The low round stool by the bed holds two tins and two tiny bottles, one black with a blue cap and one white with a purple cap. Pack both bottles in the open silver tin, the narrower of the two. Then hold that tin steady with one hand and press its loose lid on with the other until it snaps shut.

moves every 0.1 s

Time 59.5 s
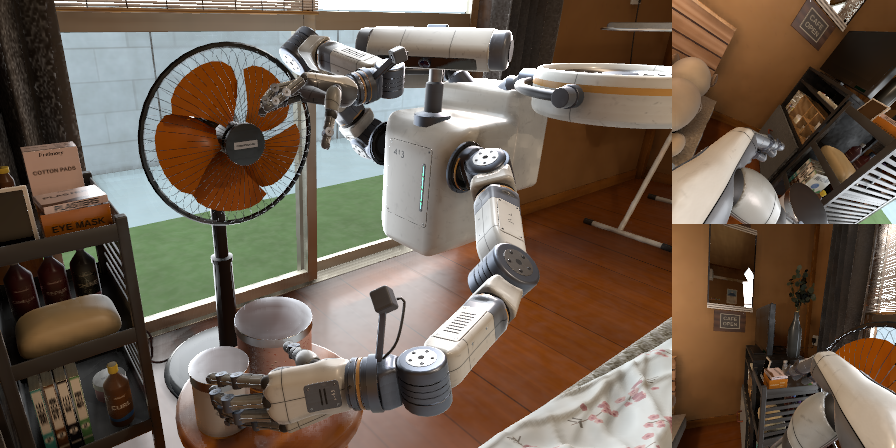C523 R483542458457564436415447504096t515488623i521603625m504606625r487607621l472604602e481517539 L474603379434527571574504567096t515511623i521396625m504396626r487395621l472396603e564591414

hold
hold
hold
hold
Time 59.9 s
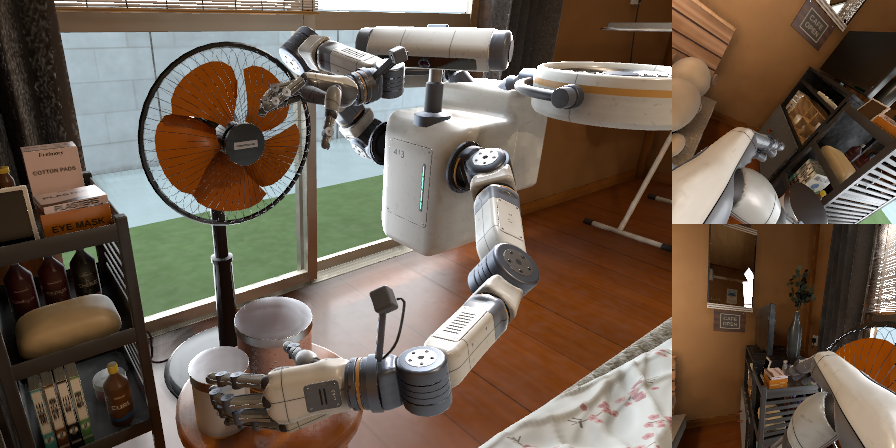C523 R483542458457564436415447504096t515488623i521603625m504606625r487607621l472604602e481517539 L474603379434527571574504567096t515511623i521396625m504396626r487395621l472396603e564591414

hold
hold
hold
hold
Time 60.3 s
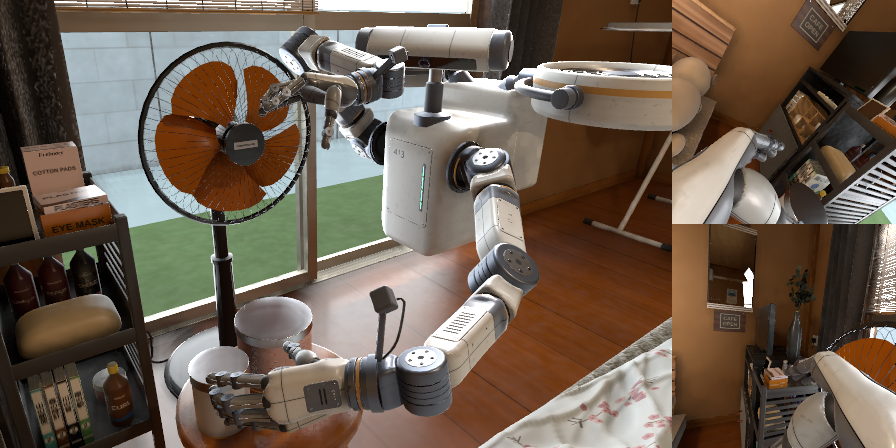C523 R483542458457564436415447504096t515488623i521603625m504606625r487607621l472604602e481517539 L474603379434527571574504567096t515511623i521396625m504396626r487395621l472396603e564591414

done
